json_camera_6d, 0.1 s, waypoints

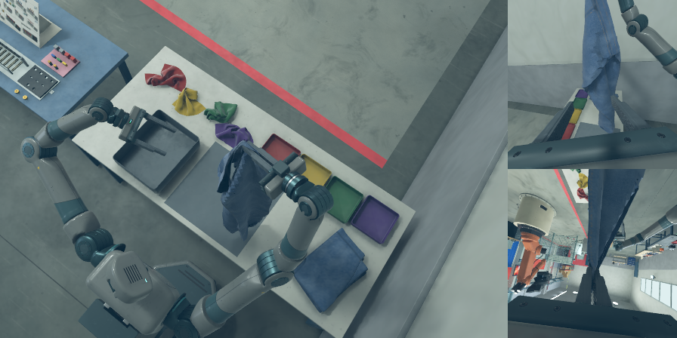R -14 -61 1108, -66 -56 51, -73 64 -24, 5. L -326 -105 1473, 85 41 33, -30 89 -35, 90. Base. Camera 2976, 5 -34 -94
{"right": {"position": [-0.014, -0.061, 1.108], "rotation": [0.192, 0.524, 0.830, -0.730, 0.641, -0.236], "gripper": 0.005}, "left": {"position": [-0.326, -0.105, 1.473], "rotation": [0.435, -0.195, -0.879, -0.299, 0.889, -0.346], "gripper": 0.090}, "base": [0.000, 0.000, 0.000]}

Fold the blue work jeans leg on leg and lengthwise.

{"right": {"position": [-0.014, -0.061, 1.107], "rotation": [0.196, 0.524, 0.829, -0.730, 0.643, -0.233], "gripper": 0.007}, "left": {"position": [-0.326, -0.105, 1.473], "rotation": [0.438, -0.187, -0.879, -0.298, 0.892, -0.338], "gripper": 0.090}, "base": [0.000, -0.001, 0.000]}
